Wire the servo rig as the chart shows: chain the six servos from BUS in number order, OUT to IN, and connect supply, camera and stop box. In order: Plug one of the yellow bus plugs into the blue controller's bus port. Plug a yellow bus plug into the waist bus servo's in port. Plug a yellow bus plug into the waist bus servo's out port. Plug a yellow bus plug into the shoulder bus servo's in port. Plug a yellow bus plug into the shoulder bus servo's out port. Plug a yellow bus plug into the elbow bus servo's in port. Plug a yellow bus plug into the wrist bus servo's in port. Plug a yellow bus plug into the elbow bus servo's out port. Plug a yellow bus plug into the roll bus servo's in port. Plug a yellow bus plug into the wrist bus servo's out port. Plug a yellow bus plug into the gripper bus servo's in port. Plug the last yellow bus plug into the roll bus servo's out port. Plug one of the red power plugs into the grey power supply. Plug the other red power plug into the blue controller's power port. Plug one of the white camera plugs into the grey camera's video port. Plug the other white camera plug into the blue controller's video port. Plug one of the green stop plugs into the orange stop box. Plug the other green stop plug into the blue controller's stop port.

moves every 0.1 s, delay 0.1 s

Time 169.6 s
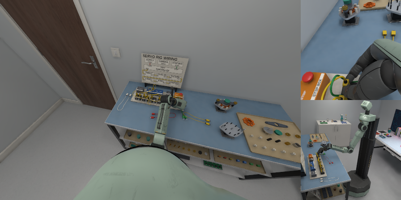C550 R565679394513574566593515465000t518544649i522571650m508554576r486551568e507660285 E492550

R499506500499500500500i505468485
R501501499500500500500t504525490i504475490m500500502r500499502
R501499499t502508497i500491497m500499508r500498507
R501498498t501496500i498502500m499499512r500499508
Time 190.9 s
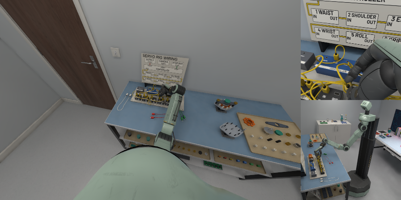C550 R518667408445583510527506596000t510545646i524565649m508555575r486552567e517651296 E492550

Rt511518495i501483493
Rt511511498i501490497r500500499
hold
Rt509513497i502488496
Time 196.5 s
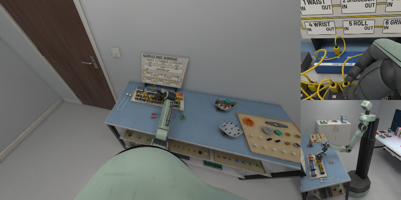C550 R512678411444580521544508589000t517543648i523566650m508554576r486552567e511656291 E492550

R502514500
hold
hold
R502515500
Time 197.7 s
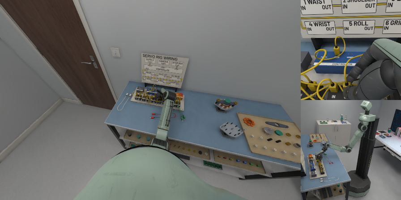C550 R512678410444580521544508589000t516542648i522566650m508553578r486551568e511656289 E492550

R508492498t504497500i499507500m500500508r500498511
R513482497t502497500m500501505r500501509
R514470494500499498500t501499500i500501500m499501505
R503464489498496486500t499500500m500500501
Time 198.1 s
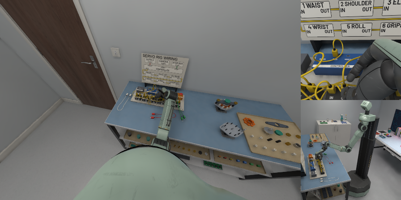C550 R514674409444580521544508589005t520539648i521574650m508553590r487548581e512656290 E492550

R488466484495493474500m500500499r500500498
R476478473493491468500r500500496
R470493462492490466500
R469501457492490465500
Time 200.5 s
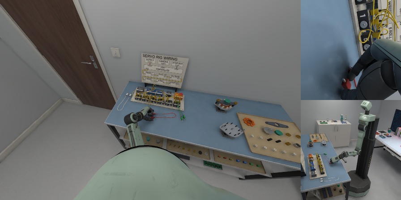C550 R501692362564577500504497600010t518536648i521576650m508553590r487549580e494668253 E492550

hold
Rt501502500
Rt501505500i500496500
hold
Rt501504500
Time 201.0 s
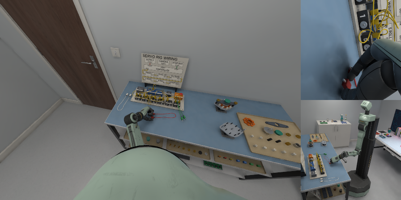C550 R501692362564577500504497600007t518538648i521575650m508553590r487549580e494668253 E492550

Rt501504500i501495500
Ri501495500
Rt501500500i500499500
Rt501506498i501492497m500500498r500500499
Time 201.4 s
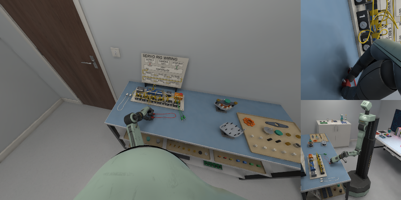C550 R501691362564577500504497600003t519541649i521573651m508553590r487549580e494668253 E492550

Rt502514495i503485494m500499496r500500496
Rt503520493i504480492
Ri503481493m500500496r500500496
Rt502518494m500500496r500500497
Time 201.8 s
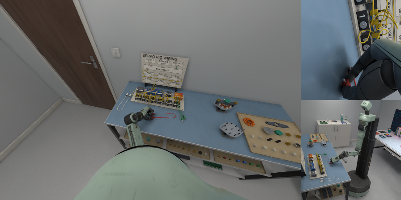C550 R501691362564577500504497600000t519542648i522572650m508552586r487549576e494668253 E492550

R502499499500499500500m500500496r500500497
R508490496500497500500m500500496r500500497
R516482493500494500500t502515495i503485495m500500496r500501497
R526485488500488500500t501509497i501491497m500500496r500501497
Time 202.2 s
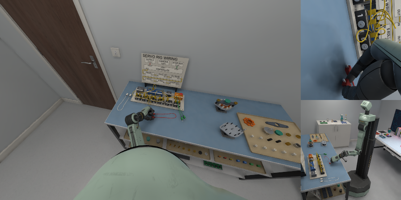C550 R503690361564577502501497600001t519542648i521571650m508552582r487549573e495668251 E492550

R534492484500483500500t502512496i502488496m500500496r500501497
R534496484500482499500t502514495i502485495r500501497
R528498487500483499500t502516495i503483495m500501498
R525500488500484500500t502518494i503481493r499501498
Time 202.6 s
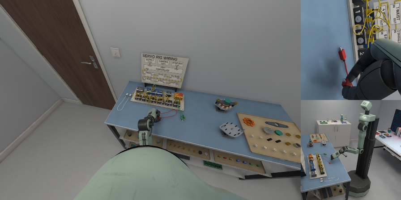C550 R517685355561577518475497597001t519542648i521572650m508553577r487550569e497669238 E492550

R524501489500485500500m500501499r499501499
R523501489500485499500t503518494
R522500490500485499500
R522500490500485500500
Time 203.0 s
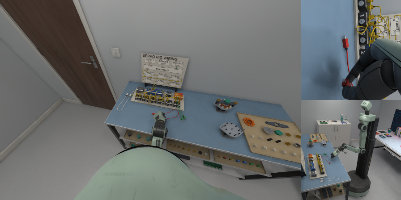C550 R527685351556577532453497588001t519542648i521571650m508554576r486551567e494668229 E492550

R522500490500485500500
R522500491500484500500
R523500491500484500500
R524501490499484500500
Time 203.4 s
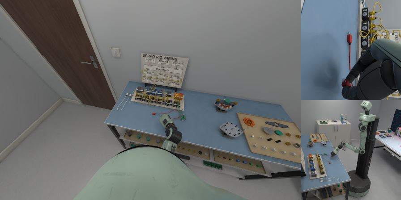C550 R537685347546576545433496574001t519542648i521571650m508554576r486551567e491668232 E492550

R526501489499483499500
R530501488499481500500
R534502487499480500500
R537505486499480500500
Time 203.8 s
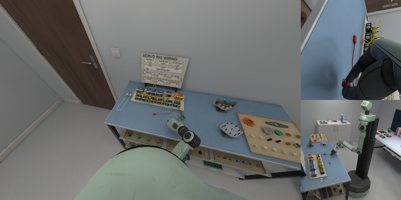C550 R549685342532576557415496553001t519542648i521571650m508554576r486551567e496669242 E492550

R538508485498481500500
R528512489498487500500
R515516494498493500500
R505512498498497500500t502516495i502484495
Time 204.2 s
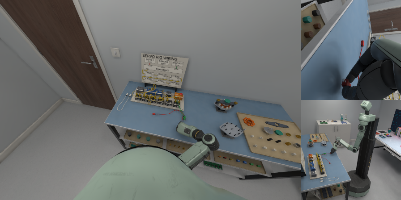C550 R561689337518576563405496531001t519542648i521571650m508554576r486551567e511667251 E492550

Rt503517494i503483494
Rt503516495i503484494
Rt502510497i502490496
Rt501507498i501493497
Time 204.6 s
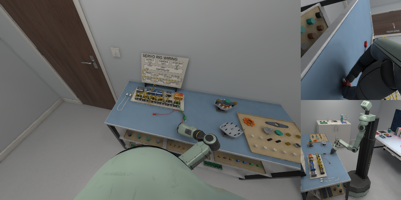C550 R563691337517576563405497529001t519542648i521571650m508554576r486551567e513667252 E492550

Rt501506498i501494498
R500500500500499500500t500502500i500497500
Rt500499500i500499500
Ri500499500
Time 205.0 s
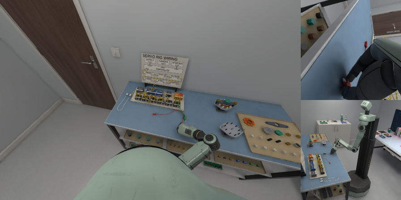C550 R562691337516576563404497529003t519541648i521573650m508554576r486551567e513667252 E492550

Ri500500499
Rt500500499i500501500
Rt500498500i500502500
Ri500502500
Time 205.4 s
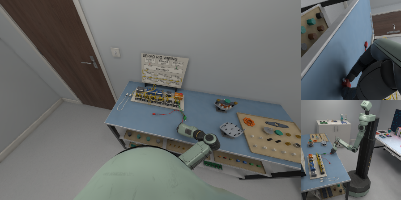C550 R562691337516576562404497529005t519540648i521574650m508554576r486551567e513667252 E492550

R500499500
R499489501500503500500t500498500m500500502r500498505
R497478503500507499500m500499509r501497507
R495478505500520498500i499501500m500499506r501498509
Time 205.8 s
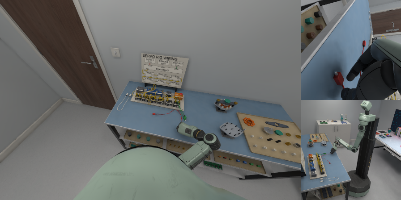C550 R562689337517576562405497531008t519538648i521575650m508554576r486551568e513667252 E492550

R493484507500534498500m500499509r500499507
R492489506501536497500m499500506r500500505
R494491505501531497500t501499501m499500506
R496493505501528497500
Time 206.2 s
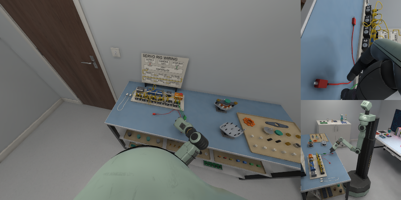C550 R561681339546576546429500571008t519537648i521576650m508552587r487548579e500669245 E492550

R497495506502526497500r500500501
R496495506502524498500m500500501
R496496505501522498500
R497496505501521497500
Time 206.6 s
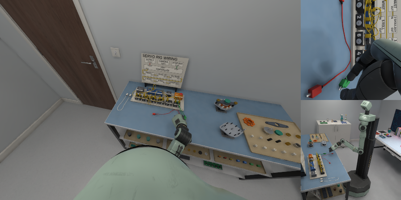C550 R560679341562574525462501592010t520536649i521577650m508552589r487548580e493669237 E492550

R497497506501521498500
R497497506500522498500
R498497506500522498500
R498496507501522498500
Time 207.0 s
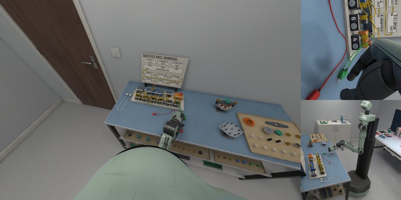C550 R559677342569572503494502600010t520536649i521577650m508552590r487548580e495669238 E492550

R498496507501522498500
R498496507500525498500
R498496509500530498500
R498495511500533497500
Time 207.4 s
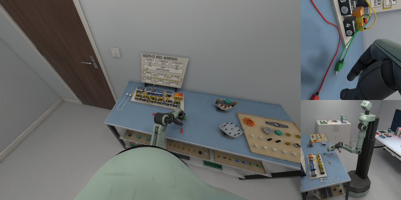C550 R559675344568570478531500595009t520536649i521576650m508552590r487548580e498669248 E492550

R499496511499535497500
R499497511500536498500
R500499509500533498500
R502504503500528498500
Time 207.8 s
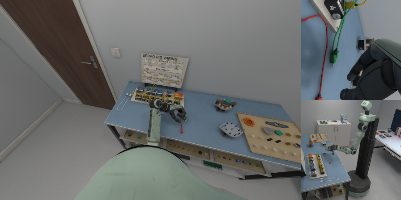C550 R557674347550568446575497566009t520536649i521577650m508552590r487548580e500664272 E492550

R503506500500519499500
R502503499499508500500
hold
hold
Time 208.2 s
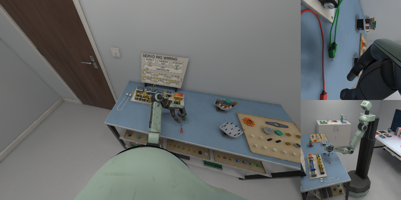C550 R558675347537567435588496546009t520536649i521576650m508552590r487548580e502660285 E492550

hold
R502498490509504502500
R503495480519509503500
R503493473527512503500
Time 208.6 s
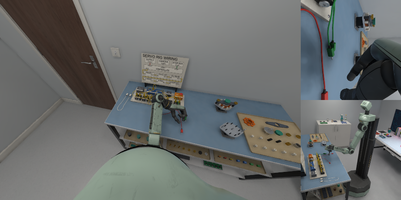C550 R558675343533573441590493542009t520536649i521577650m508552590r487548580e502660283 E492550

R503493470532515504500
R504495470535518505500
R504497470535520507500
R504500470532520508500
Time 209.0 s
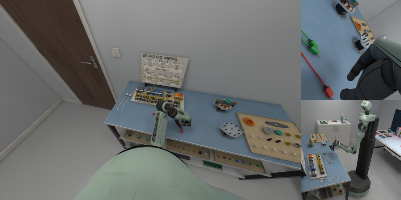C550 R559673333517596479598486513009t520536649i521577650m508552590r487548580e503666268 E492550

R503503472528520509500
R502509481521518509500
R502513489514514507500
R501509496507508504500
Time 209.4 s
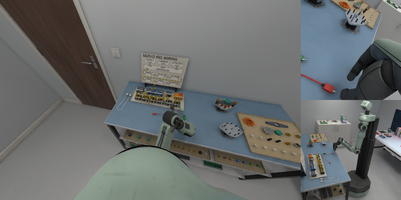C550 R559676324502599515598501482009t520536649i521577650m508552590r487548580e501668252 E492550

R500503499
hold
hold
R502508509499500500500
R504517517498500500500
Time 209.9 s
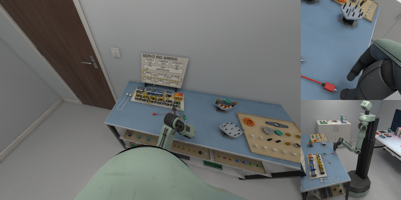C550 R559678324501598519597504477009t520536649i521576650m508552590r487548580e500669249 E492550

R505522519498500500500
R504524517
R502521511499500500500
R501516504
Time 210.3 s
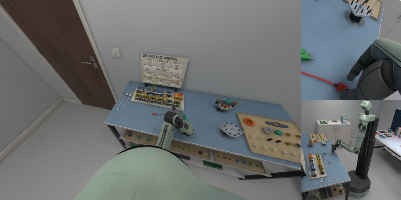C550 R561687331501599516597503477009t520536649i521577650m508552590r487548580e501668253 E492550

R501509501
R500503500
hold
hold
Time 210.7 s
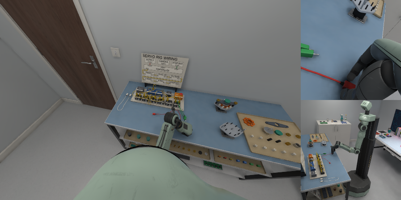C550 R562691332501599516597503477009t520536649i521576650m508552590r487548580e501668253 E492550

Rt500503500
Rt500506500i501496501
hold
Rt500505500i501495500
Rt500505500i501493500
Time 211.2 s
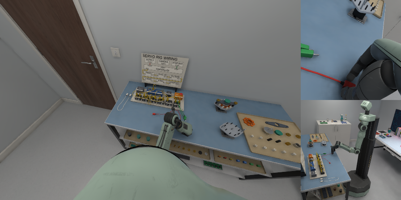C550 R562691332501599516597503477004t520540649i521575651m508552590r487548580e501668253 E492550

Rt500503499i500495499m500500499r500500499
R500502500500499500500m500500497r500500498
R500501501498492501500r500500497
R499500502494483501500m500500497r500500497
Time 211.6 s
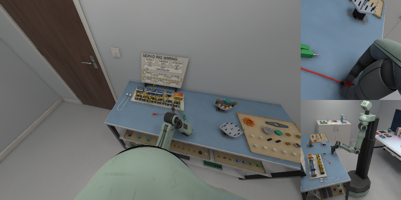C550 R562691332501599516597502478003t520541649i521572651m508552589r487548579e501668252 E492550

R499500503489478500500
R499500504484476499500
R498501505479478497500
R497501506475481495500
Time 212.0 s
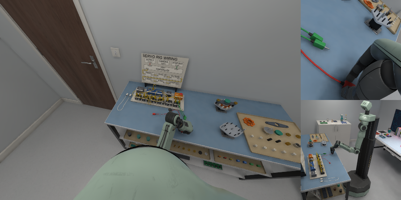C550 R561691333498600499600502508003t520541649i521572651m508553586r487548576e502668254 E492550

R497503507473485492500
R496504506472489490500
R496505506472492489500
R497506505473494488500
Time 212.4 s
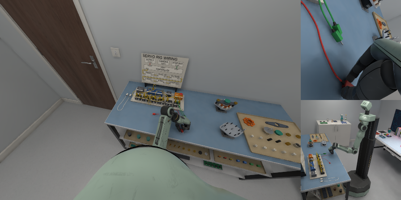C550 R561691334514591461595499531003t520540649i521572651m508552586r487548576e503666265 E492550

R497506504477496490500
R498506503483498492500
R499504501491499496500
R500502499498500499500
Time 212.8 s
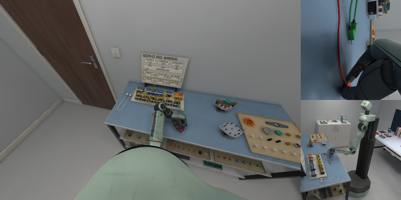C550 R560692334530568434592496538003t519540649i521572651m508552586r487548576e502664274 E492550

hold
hold
Rt502506499i501496499m500500499
Rt503512497i502490497m500500498r500501498
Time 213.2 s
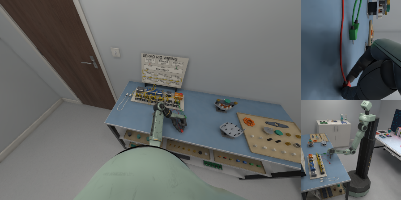C550 R560692334531567432592496539003t519540649i521572651m508552586r487548576e502664275 E492550

Rt503519494i503483494m500500496r500501497
Rt503521492i503479492r500500497
Rt503521492i503478492m500500496r500501497
Ri504479492m500500496r500501497
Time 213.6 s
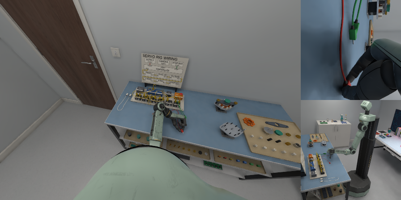C550 R560692334531567432592496539000t519543648i521571650m508553582r487549573e502664275 E492550

R500499500r500501497
R499486500m500500497r500501497
R496470501503500500500t503517495i502482494m500501497r500501497
R486458505510497500500t503511497i501488496
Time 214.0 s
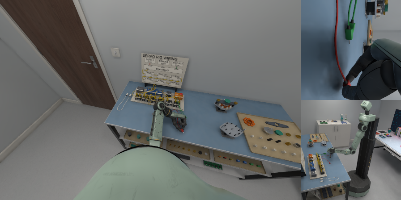C550 R560687334531567433592496539000t519543648i522571651m508553578r487551569e502663275 E492550

R476452509516494499500r500501499
R466451513521493498500t503514496i502486496
R459455515525493498500t502517495i502484495
R456458517528494500500t503519494i503482494
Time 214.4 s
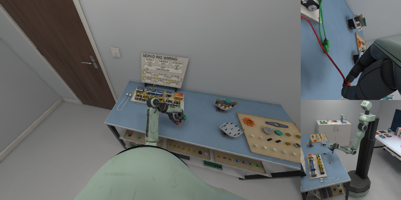C550 R548667340538582457588483545002t520542649i521572651m508554576r487552568e499664273 E492550

R455460518529496502500t503520493i504479492
R455460518530498505500t503521493
R456460518531499508500
R459457517530500509500
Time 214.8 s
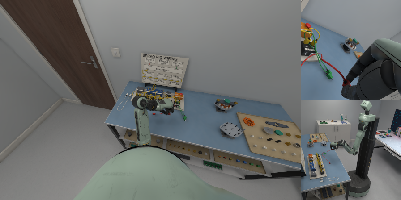C550 R528650350535593500586467538001t520542649i522571651m508554576r487552568e493664272 E492550

R462454515530501510500
R467451513529501511500
R470448512529501511500
R473446511528501510500
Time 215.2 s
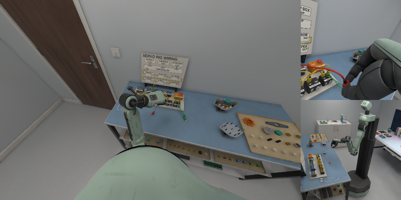C550 R511628358522588542592467522001t519543649i522571651m508554576r487552568e487662278 E492550

R475445510525501509500
R476445510523501509500
R474447510520501509500
R467457506517501509500
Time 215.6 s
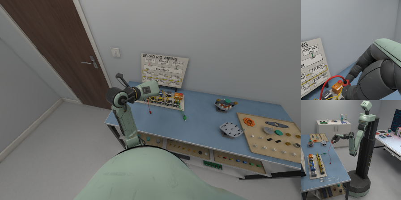C550 R500603363512569571596474509001t519543649i522571651m508554576r487552568e478656288 E492550

R461473503513500510500
R463506507506497510500
R470538514498496510500t505521492
R479553522493497509500
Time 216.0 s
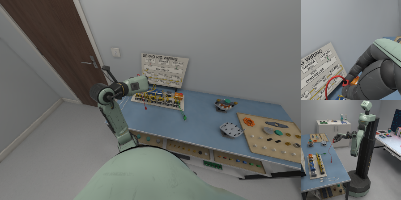C550 R484598367501560580599488508001t519543649i522571651m508554576r487552568e468651292 E492550

R484556527491499509500
R486556530490501508500
R487554533490502506500
R491550538493502504500
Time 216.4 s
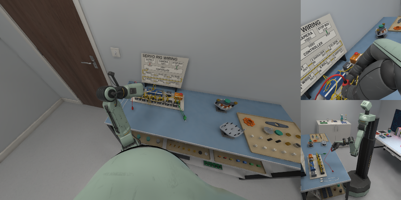C550 R475622379493569572600501508001t520543648i522571651m508554576r487552568e472655287 E492550

R496546544496501502500
R502541549
R506536553
R508531554
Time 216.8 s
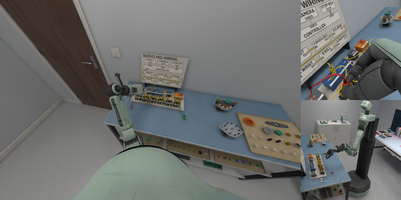C550 R474642399493573568600504506001t520543648i522571651m508554576r487552568e475654291 E492550

R509528554
R510526552
R510524549
R508524545
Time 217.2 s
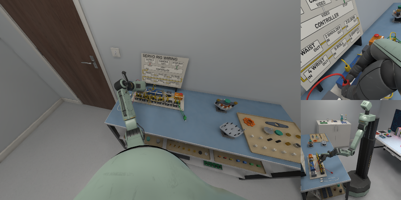C550 R477654423493573568600504506001t520543648i522571651m508554576r487552568e476647302 E492550

R506524540
R504524535
R501524527
R498523517
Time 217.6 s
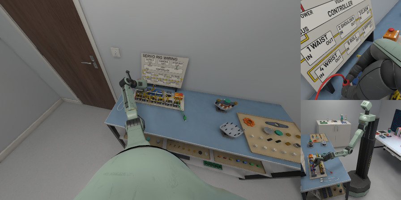C550 R479664440493573568600504506001t520543648i522571651m508554576r487552568e476638313 E492550

R498516507
hold
Rt504519494i502480493
R501500500t504513496i501487495m500500499
